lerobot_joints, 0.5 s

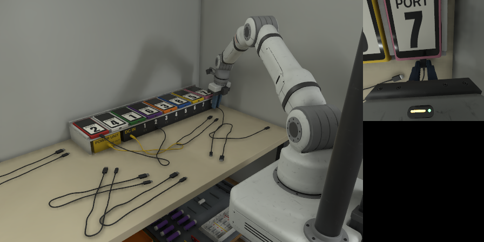R joints 28 58 68 7 46 -35, 700 -318 31, 17 1 -98, 3 -100 0, 15. Torso joints 544. Base. Camera -250 708 600, 69 -58 -43, -65 -76 0
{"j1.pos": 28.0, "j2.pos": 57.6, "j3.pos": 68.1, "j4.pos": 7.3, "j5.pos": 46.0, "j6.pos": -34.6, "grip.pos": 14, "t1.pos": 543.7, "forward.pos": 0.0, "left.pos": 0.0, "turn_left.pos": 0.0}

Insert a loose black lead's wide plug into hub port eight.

{"j1.pos": 27.7, "j2.pos": 58.0, "j3.pos": 67.1, "j4.pos": 6.9, "j5.pos": 46.2, "j6.pos": -34.0, "grip.pos": 0, "t1.pos": 543.7, "forward.pos": 0.0, "left.pos": 0.0, "turn_left.pos": 0.0}
